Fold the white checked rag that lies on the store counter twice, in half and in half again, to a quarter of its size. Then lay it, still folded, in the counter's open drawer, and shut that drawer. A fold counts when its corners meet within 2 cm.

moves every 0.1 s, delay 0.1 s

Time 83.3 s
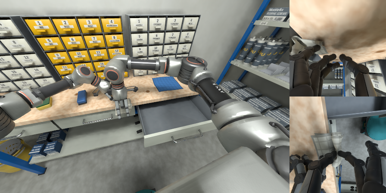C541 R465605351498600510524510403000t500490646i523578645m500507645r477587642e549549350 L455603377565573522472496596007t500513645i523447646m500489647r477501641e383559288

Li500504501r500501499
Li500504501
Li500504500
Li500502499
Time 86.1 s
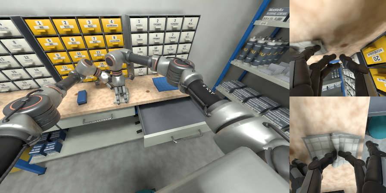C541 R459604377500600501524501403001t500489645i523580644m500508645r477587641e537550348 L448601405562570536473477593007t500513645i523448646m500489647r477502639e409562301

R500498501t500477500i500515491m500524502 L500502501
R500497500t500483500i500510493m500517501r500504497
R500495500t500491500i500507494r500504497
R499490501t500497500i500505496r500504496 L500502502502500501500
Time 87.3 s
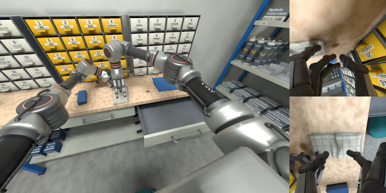C541 R457596382500600500524500403046t500468645i523602629m500531646r477602630e532546346 L446600411559568544473465590007t500513645i523449646m500489647r477502639e416563302

R498501506 L499501508504500501500i500502501
L499500507503500501500
Re500498500 Li500502501e500505499
R500500501 L500501503501500500500e496500498
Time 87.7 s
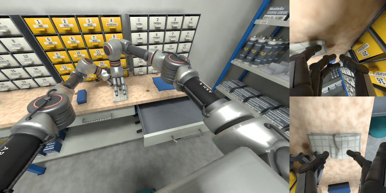C541 R457593384500600499524499403046t500468645i523602629m500531646r477603629e529544345 L446597414559566547474461588007t500513645i523451646m500489647r477502639e422563304

hold
Li500499501
L500501501i500497500
Li500494500
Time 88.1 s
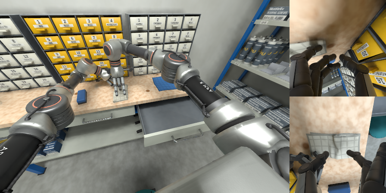C541 R457594384500600500524500403046t500468645i523602629m500531646r477603629e529543345 L446598414559566547474460588007t500513645i523452647m500489647r477502639e421564303

Li500494499
hold
R500501501
Li500494499
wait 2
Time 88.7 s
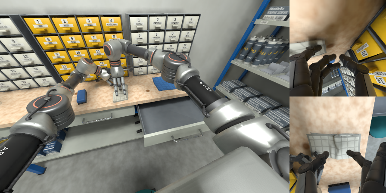C541 R457594385500600500524500403046t500468645i523602629m500531646r477603629e529543345 L446598414559566547474460588007t500513645i523450646m500489647r477502639e421564303

R509503502500501500500 L496490497
R518506505501503500500 L492477492
R517509506 L488471486499500502500i500500501
R513512504500502500500 L486473480497500504500i500503501
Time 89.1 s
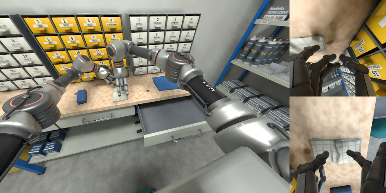C541 R462596386500600501522501402046t500468645i523602629m500531646r477603629e534544346 L444592411558566547474460588007t500513645i523445646m500489647r477502639e411560301

R508515502 L480480471494499506500
R503518500 L474487463491498509500e457465478
R500516500 L471489459489498511500
R500511500 L471489458489499511500i500501500
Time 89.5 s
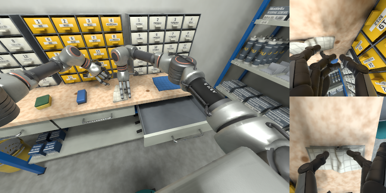C541 R464603387500600500520500402046t500468645i523602629m500531646r477603629e538547348 L434584398549577542476466591007t500513645i523448647m500489647r477502639e391547293

R500506500 L472489459489499511500
L472490460488498511500
L472490459488498511500
L472490459488499511500
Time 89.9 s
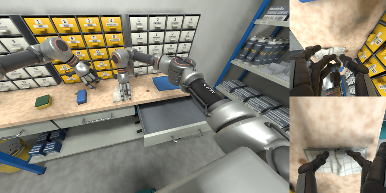C541 R464605387500600500521500402046t500468645i523602629m500531646r477603629e538549348 L420580377532590529478478595007t500513645i523449647m500489647r477502639e378530281

L472490460488499512500
L472490460488498512500
L472490460489498512500
L471490459489498512500e494476480
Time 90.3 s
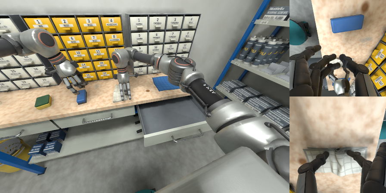C541 R464605387500600500521500402046t500468645i523602629m500531646r477603629e537549348 L409576362517597516478488597007t500513645i523449647m500489647r477502639e374523274

Rm500499501 L472490459488498511500
L474490462489498511500
L482494476492499508500
R500501500 L493498491
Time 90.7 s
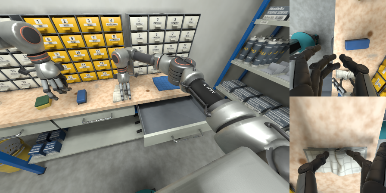C541 R464605387500600500521500402045t500468645i523602629m500531647r477603629e538549348 L397572345501600502476498597007t500513645i523449647m500489647r477502639e370514265

hold
hold
Rt500499500m500502500
Rt500493500m500508499
R500502500t500490500m500513499
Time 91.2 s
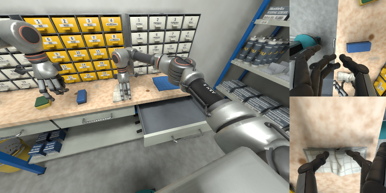C541 R464605387500600500521500402046t500467645i523602629m500531647r477603629e538549348 L397572344500600500476500597007t500513645i523449647m500489647r477502639e371513265

Rm500514499
Rt500493500m500512500
Rt500495500m500508500
Rt500496500
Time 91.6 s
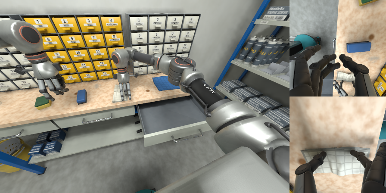C541 R464605387500600500520500402065t500460645i523602629m500542646r477603629e538549348 L397572344500600500476500597007t500513645i523449647m500489647r477502639e371513265

Rt500496500
Rt500495500
Rm500504500
hold
Rm500504501
Rt500495500m500503501
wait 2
R500490501
R499481500
R493481499t500500499m500499500
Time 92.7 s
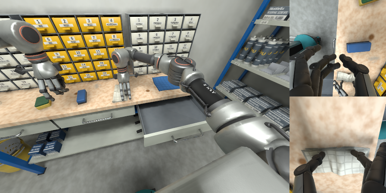C541 R464602387500600500521500402071t500455645i523602629m500544647r477603629e537547347 L397572344500600500476500597007t500513645i523449647m500489647r477502639e371513265

R486485499500501500500t500502500m500497500
R481489499500502500500t500503500
R480493498500502500500m500498500
R487496498
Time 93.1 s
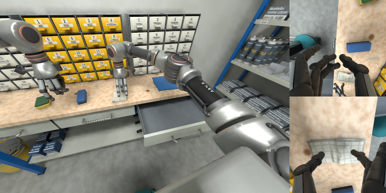C541 R458596386500600500519500402068t500456645i523602629m500542647r477603629e529544345 L397572344500600500476500597007t500513645i523449647m500489647r477502639e371513265

R495498499500501500500m500499500
hold
hold
R500504503501501500500t500503500m500497500 L500500500
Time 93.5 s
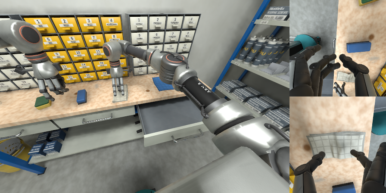C541 R455596386500600500517500402067t500457645i523602629m500542647r477603629e527544344 L397572344500600500476500597007t500513645i523449647m500489647r477502639e371513265

R499508505501502500500t500508500m500492500
R499511503500502500500t500501500m500498500
R500512501t500505500i500499501m500492499r500498502
R500512500i500500499m500496500r500500501
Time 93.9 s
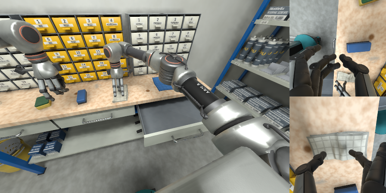C541 R455599387500600500515500401058t500461645i523602629m500537647r477603629e526546344 L397572344500600500476500597007t500513645i523449647m500489647r477502639e371513265

R500512500t500505500m500495500
R500511500t500505500m500497500
R500510500t500502500i500502498m500496500
R500506500t500506499i500501499m500489498r500499501
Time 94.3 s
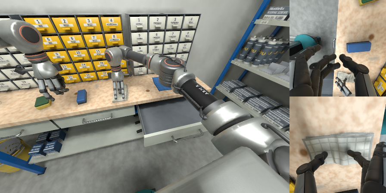C541 R455604387500600500515500401050t500465645i523599632m500532647r477602630e527548345 L397572344500600500476500597007t500513645i523449647m500489647r477502639e371513265

Rt500501500i500504497m500498500r500502498
Rt500501500m500502500
hold
Ri500504496
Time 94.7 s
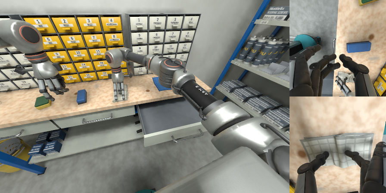C541 R455605387500600500515500401043t500467645i523600632m500529646r477601631e527549345 L397572344500600500476500597007t500513645i523449647m500489647r477502639e371513265

Ri500503497
R500500499
Ri500502498
hold
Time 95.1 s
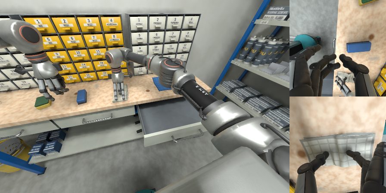C541 R455605387500600500515500401045t500467645i523600632m500530646r477601631e527549345 L397572344500600500476500597007t500513645i523449647m500489647r477502639e371513265

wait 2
R500502500
R500503500
R500504500
Rm500501501
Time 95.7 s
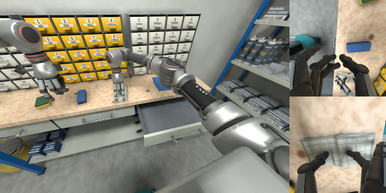C541 R455606387500600500515500401045t500467645i523599632m500530646r477601631e527549345 L397572344500600500476500597007t500513645i523449647m500489647r477502639e371513265

hold
Rt500501500m500502501
hold
hold
Rt500505500m500496501r500502498
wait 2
Rt500505500m500495500
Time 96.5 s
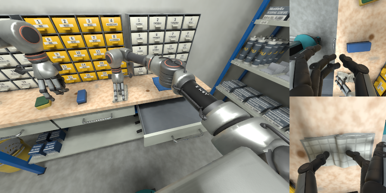C541 R455606387500600500515500401040t500470645i523599632m500527646r477600631e527549345 L397572344500600500476500597007t500513645i523449647m500489647r477502639e371513265

Rt500505500m500495500
hold
Rt500505500m500496500
Rm500496500
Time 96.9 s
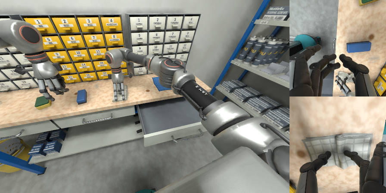C541 R455606387500600500515500401032t500474645i523599632m500523646r477600631e527549345 L397572344500600500476500597007t500513645i523449647m500489647r477502639e371513265

Rt500504500
Rt500504500m500496500
Rt500504501m500497501
Rt500504501m500497501
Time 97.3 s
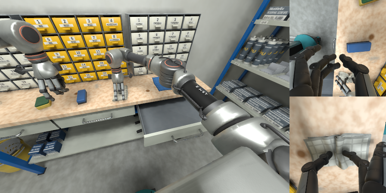C541 R455606387500600501515501401024t500478644i523599632m500519646r477600631e527549345 L397572344500600500476500597007t500513645i523449647m500489647r477502639e371513265

Rt500504501m500497501
Rt500505500m500496500
Rt500505500m500495500
Rt500505500m500495500
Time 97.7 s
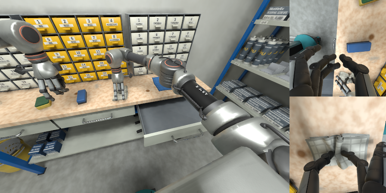C541 R455605387500600501515501401015t500482645i523599632m500515646r477600631e527549345 L397572344500600500476500597007t500513645i523449647m500489647r477502639e371513265

Rt500505500
Rt500504500m500496500
R500503500t500504500m500496500
Rt500504500m500495500
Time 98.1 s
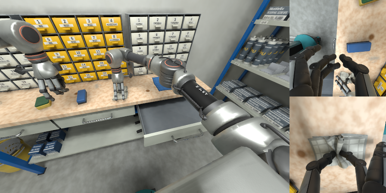C541 R455605387500600501515501401006t500487645i523599632m500511646r477600631e527549345 L397572344500600500476500597007t500513645i523449647m500489647r477502639e371513265

R500504501t500505500m500495500
Rt500505500m500495500
Rt500501500m500498500
R500504500t500505498m500492497r500502498
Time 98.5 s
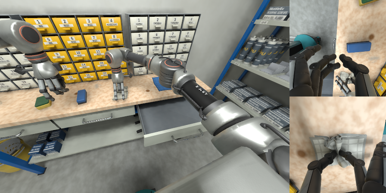C541 R455605387500600500515501401002t500490646i523599632m500509647r477600631e527549345 L397572344500600500476500597007t500513645i523449647m500489647r477502639e371513265

Rt500509496i500499500m500486494r500499501
Rt500511495i500496503m500483492r500495504
Ri500494505r500493505
Ri500495503r500493505
Ri500497502r500493505
